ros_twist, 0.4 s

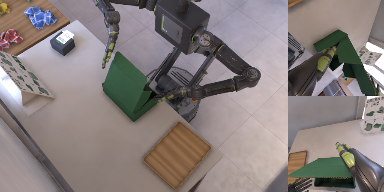R 479 -28 1112, -13 73 -67, 87 -25 -43, 30, tips 55 104 75, 26 143 97, 4 153 102, -18 146 96, -40 123 85. L 408 199 1006, 28 -94 21, -29 12 95, 28, tips 55 -104 75, 27 -143 97, 5 -150 106, -17 -145 98, -40 -123 85. Base. Camera 1124 794 2506, -36 -35 -87, -72 70 1

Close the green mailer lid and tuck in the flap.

right_twist: {linear: {x: 0.041, y: 0.040, z: 0.015}, angular: {x: -0.48, y: -0.22, z: 0.42}}
right_gripper: {position: 0.030}
right_thumb: {thumb_x: 0.000, thumb_y: 0.000, thumb_z: 0.000}
right_index: {index_x: 0.000, index_y: 0.000, index_z: 0.000}
right_middle: {middle_x: 0.000, middle_y: 0.000, middle_z: 0.000}
right_ring: {ring_x: 0.000, ring_y: -0.004, ring_z: 0.005}
right_little: {little_x: 0.000, little_y: 0.000, little_z: 0.000}
left_twist: {linear: {x: 0.002, y: 0.005, z: -0.002}, angular: {x: -0.12, y: 0.06, z: 0.03}}
left_gripper: {position: 0.028}
left_thumb: {thumb_x: 0.000, thumb_y: 0.000, thumb_z: 0.000}
left_index: {index_x: 0.000, index_y: 0.000, index_z: 0.000}
left_middle: {middle_x: 0.000, middle_y: 0.000, middle_z: 0.000}
left_ring: {ring_x: 0.000, ring_y: 0.000, ring_z: 0.000}
left_little: {little_x: 0.000, little_y: 0.000, little_z: 0.000}
cmd_vel: {linear: {x: 0.000, y: 0.000}, angular: {z: 0.000}}
